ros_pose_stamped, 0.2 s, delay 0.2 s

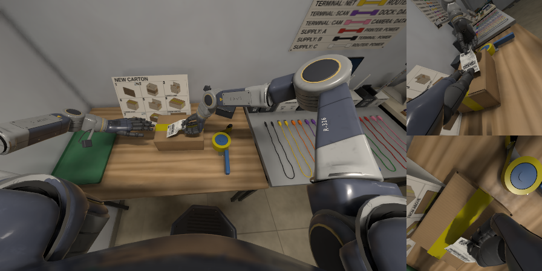R 520 126 944, -4 90 -44, 9 -43 -90, 0, tips 16 43 123, 21 52 126, 2 52 125, -12 47 122, -28 49 109. L 447 364 916, 7 -16 -98, -43 89 -17, 29, tips 55 -104 74, 27 -143 97, 4 -153 102, -18 -145 98, -40 -123 85. Base. Head 3 56. Camera 105 7 1480, 56 3 -83, 6 -100 0
right_pose: {position: {x: 0.5202, y: 0.1264, z: 0.9440}, orientation: {x: -0.846, y: -0.050, z: -0.006, w: 0.531}}
right_gripper: {position: 0.0000}
right_thumb: {thumb_x: 0.0156, thumb_y: 0.0430, thumb_z: 0.1231}
right_index: {index_x: 0.0214, index_y: 0.0516, index_z: 0.1259}
right_middle: {middle_x: 0.0017, middle_y: 0.0519, middle_z: 0.1246}
right_ring: {ring_x: -0.0124, ring_y: 0.0468, ring_z: 0.1217}
right_little: {little_x: -0.0281, little_y: 0.0488, little_z: 0.1093}
left_pose: {position: {x: 0.4466, y: 0.3637, z: 0.9164}, orientation: {x: -0.221, y: 0.971, z: -0.085, w: 0.019}}
left_gripper: {position: 0.0293}
left_thumb: {thumb_x: 0.0553, thumb_y: -0.1036, thumb_z: 0.0742}
left_index: {index_x: 0.0265, index_y: -0.1431, index_z: 0.0966}
left_middle: {middle_x: 0.0040, middle_y: -0.1528, middle_z: 0.1023}
left_ring: {ring_x: -0.0176, ring_y: -0.1447, ring_z: 0.0978}
left_little: {little_x: -0.0399, little_y: -0.1229, little_z: 0.0849}
base: {forward: 0.0000, left: 0.0000, turn_left: 0.000}
head: {pan: 0.060, tilt: 0.978}

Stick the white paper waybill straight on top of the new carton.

right_pose: {position: {x: 0.5148, y: 0.1256, z: 0.9366}, orientation: {x: -0.855, y: -0.037, z: 0.002, w: 0.517}}
right_thumb: {thumb_x: 0.0208, thumb_y: 0.0761, thumb_z: 0.1041}
right_index: {index_x: 0.0181, index_y: 0.0257, index_z: 0.1119}
right_middle: {middle_x: 0.0047, middle_y: 0.0405, middle_z: 0.1181}
right_ring: {ring_x: -0.0124, ring_y: 0.0467, ring_z: 0.1217}
right_little: {little_x: -0.0280, little_y: 0.0488, little_z: 0.1093}
left_pose: {position: {x: 0.4530, y: 0.3137, z: 0.9024}, orientation: {x: -0.217, y: 0.972, z: -0.086, w: 0.018}}
left_gripper: {position: 0.0298}
left_thumb: {thumb_x: 0.0548, thumb_y: -0.1039, thumb_z: 0.0742}
left_index: {index_x: 0.0266, index_y: -0.1431, index_z: 0.0965}
left_middle: {middle_x: 0.0040, middle_y: -0.1524, middle_z: 0.1025}
left_ring: {ring_x: -0.0177, ring_y: -0.1449, ring_z: 0.0977}
left_little: {little_x: -0.0400, little_y: -0.1224, little_z: 0.0852}
